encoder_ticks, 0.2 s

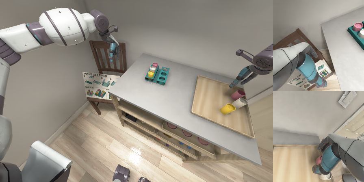R joints 123 59 -102 101 -126 80 -90, 799 -403 963, -1 0 -100, 74 -68 0, 67, tips 21 14 153, 30 102 154, 5 102 154. L joints 113 66 -84 95 82 -77 39, 734 422 968, -37 -12 -92, -92 -12 38, 68, tips 22 2 154, 22 -118 154, 9 -54 93. Torso joints 428. Base. Head 22 52. Camera 209 28 1374, 57 23 -79, 38 -93 0
3452,2719,883,3198,615,2961,1025,67,21,14,153,30,102,154,5,102,154,3329,2798,1087,3124,2977,1172,2489,68,22,2,154,22,-118,154,9,-54,93,428,0,0,2048,2299,2640

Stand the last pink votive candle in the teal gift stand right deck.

3450,2765,890,3192,614,2933,975,67,21,14,153,30,102,154,5,102,154,3328,2798,1086,3123,2977,1172,2489,67,22,2,154,22,-118,154,9,-54,93,428,0,0,2048,2297,2640
